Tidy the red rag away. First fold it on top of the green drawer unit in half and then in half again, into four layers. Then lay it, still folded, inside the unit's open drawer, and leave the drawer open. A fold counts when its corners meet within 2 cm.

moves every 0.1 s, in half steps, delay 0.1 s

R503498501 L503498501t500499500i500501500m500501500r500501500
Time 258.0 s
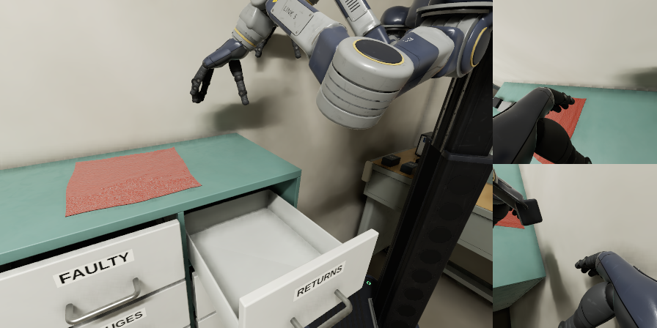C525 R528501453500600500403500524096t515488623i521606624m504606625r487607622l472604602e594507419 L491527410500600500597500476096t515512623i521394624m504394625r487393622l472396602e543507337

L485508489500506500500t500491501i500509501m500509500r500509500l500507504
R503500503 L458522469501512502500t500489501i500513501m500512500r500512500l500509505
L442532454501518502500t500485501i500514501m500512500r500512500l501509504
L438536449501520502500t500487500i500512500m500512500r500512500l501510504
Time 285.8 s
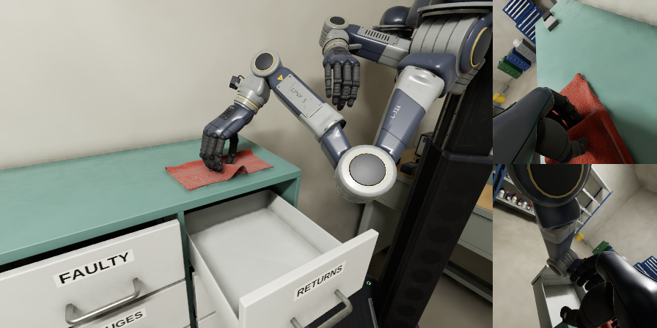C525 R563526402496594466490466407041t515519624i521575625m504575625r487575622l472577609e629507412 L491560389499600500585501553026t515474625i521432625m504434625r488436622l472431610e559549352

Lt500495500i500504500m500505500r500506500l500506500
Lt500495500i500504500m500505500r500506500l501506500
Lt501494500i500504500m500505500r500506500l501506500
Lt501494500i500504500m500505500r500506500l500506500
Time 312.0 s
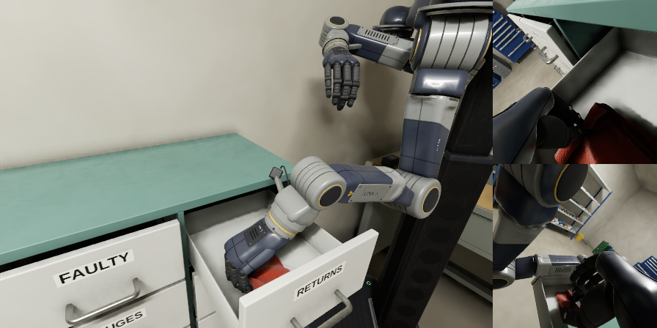C525 R563526401496594466490466407041t515519624i521575625m504575625r487575622l472577609e628507412 L507599340501600508596496528000t518458625i523445627m505451626r488454622l472451609e599569373

hold
Lr500499500
Lt501475488i497516493m500505496r499494501l499495500
Lt498498497i498500498m499490500r499488501l498487501
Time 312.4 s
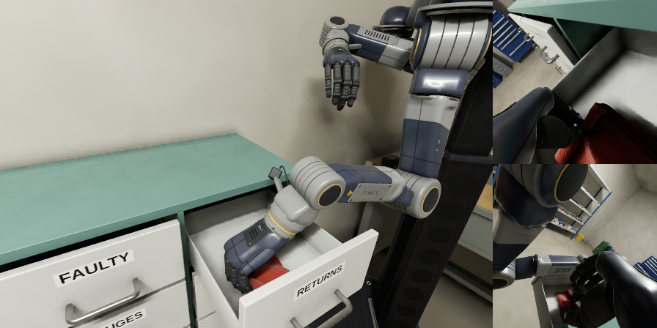C525 R563526402496594466490466407041t515519624i521575625m504575625r487575622l472577609e628507412 L507599340501600507596497528000t518458625i523444627m504450626r488452622l472451609e599569373

Lt497515499i498491499m500485500r499480500l499480500
Lt497519499i498486499m500487499r500484499l501483500
Lt498521500i499487498m500486499r501490499l502491499
Lt500509500i500494499m500493499r501495500l501496499
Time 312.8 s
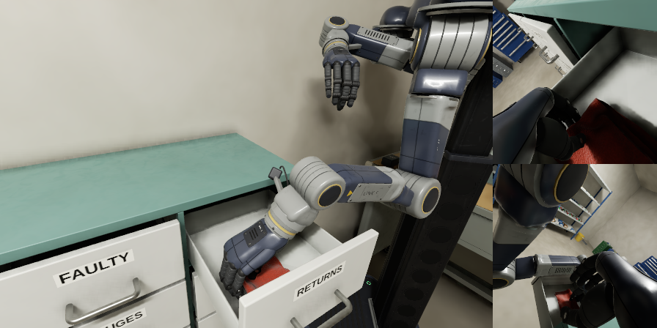C525 R563526402496594466490466407041t515519624i521575625m504575625r487575622l472577609e628507412 L507599340501600507596497528020t515471624i521434626m504437625r487434622l472432610e599569373

Lt500501500m500496500
L501494502i500501501r500499500
L503476501
L503454503t500505500i500495500m500495500r500494500l500494500
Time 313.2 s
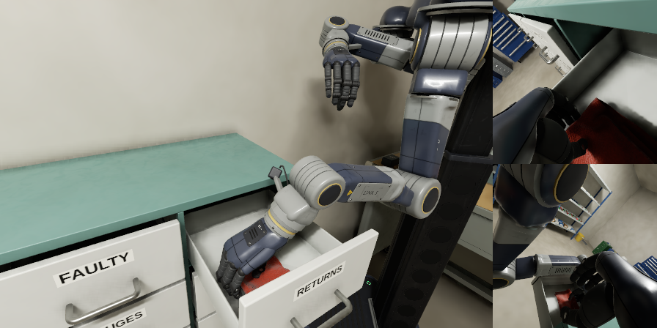C525 R563526402496594466490466407041t515519624i521575625m504575625r487575622l472577609e628507412 L507598340501600508596497528029t515475624i521431625m504431625r488431622l472429609e599569373

L508434505t500508501i500492500m500492501r500491500l500492500
L513424506l500492500
L516414509m500496500
L519408510t500503500i500498500m500498500r500498500l500498500
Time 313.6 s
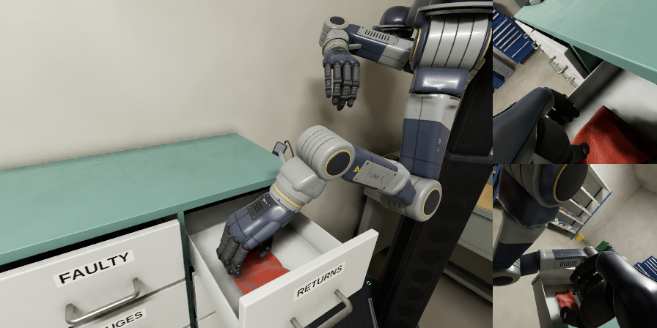C525 R563526402496594466490466407041t515519624i521575625m504575625r487575622l472577609e628507412 L509581341501600507596497528044t515482625i521423626m504423626r488423622l472421609e596568368

L523404508500500504500t500510500i500491500m500490500r500491500l500490500e483490462
L526402505498500511500t500513500i500488500m500488500r500488500l501490500e490490468
L530400501495498519500e496494478
L533400498492498524500
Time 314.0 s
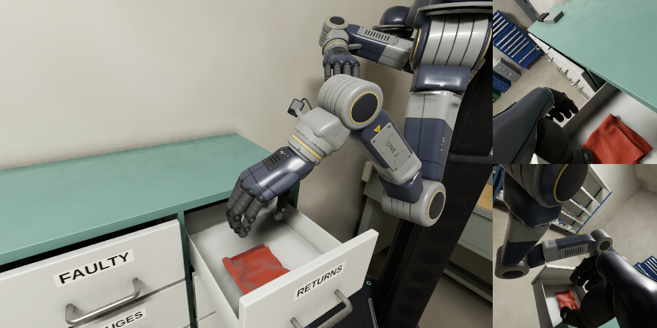C525 R563526401496594466490466407041t515519624i521575625m504575625r487575622l472577609e628507412 L513560342492600505596506529066t514494625i521413626m504412626r488412622l473411609e593566362

L533400498493498526500i500498500l500499500
L533402496493498526500m500499500l500499500
L533402496493498526500l500498500
L531410497493500526500
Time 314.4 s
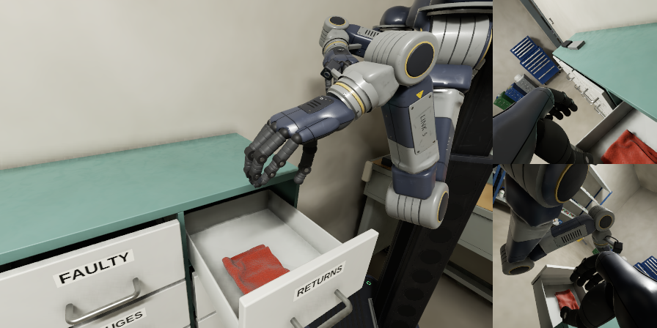C525 R563526402496594466490466407041t515519624i521575625m504575625r487575622l472577609e628507412 L520538341472596498592527529070t514496625i521411626m504411625r488411622l473409609e591564356

L521444498496500517500
hold
hold
L501500502
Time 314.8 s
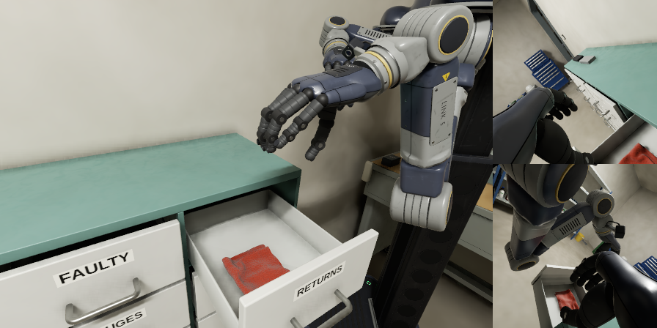C525 R563526402496594466490466407041t515519624i521575625m504575625r487575622l472577609e628507412 L522531340465594497589534529070t514496625i521411626m504411625r488411622l473410609e591563354

hold
hold
hold
hold
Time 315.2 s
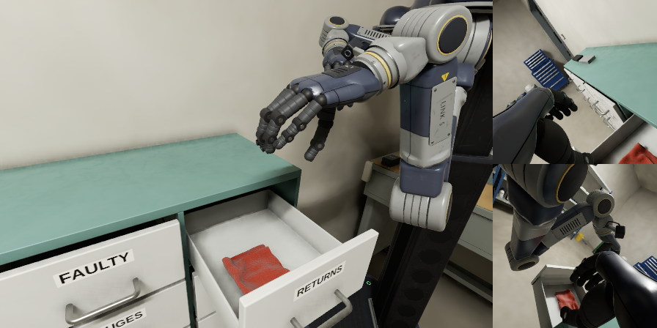C525 R563526402496594466490466407041t515519624i521575625m504575625r487575622l472577609e628507412 L522531340465594497589534529070t514496625i521411626m504411625r488411622l473410609e591563354

hold
hold
hold
hold
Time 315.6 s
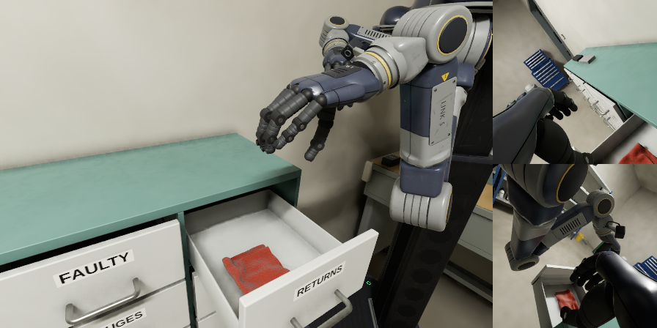C525 R563526402496594466490466407041t515519624i521575625m504575625r487575622l472577609e628507412 L522531340465594497589534529070t514496625i521411626m504411625r488411622l473410609e591563354

done
